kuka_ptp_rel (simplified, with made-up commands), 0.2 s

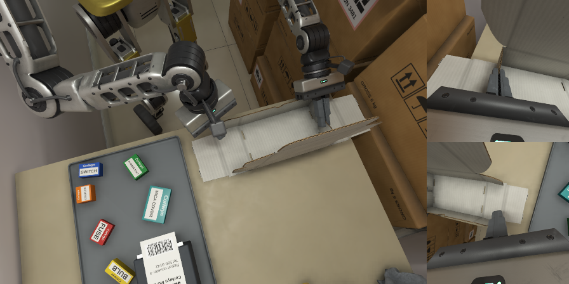R joints 37 24 -43 104 31 -95 50, 490 -121 109, 36 6 -93, -5 -100 -8, 0. L joints 31 19 -37 69 33 -27 -1, 638 121 43, 78 -37 -50, -42 -91 0, 2. Torso joints 466. Base. Camera 607 -250 642, -20 19 -96, 67 74 1

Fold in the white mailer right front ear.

R: PTP_REL {A1 -0.85, A2 -5.02, A3 -3.22, A4 1.19, A5 -7.14, A6 -5.73, A7 10.23}
L: PTP_REL {A1 -0.03, A2 -0.01, A3 0.03, A4 0.05, A5 -0.08, A6 -0.04, A7 0.04}
L: GRIP(0.0)
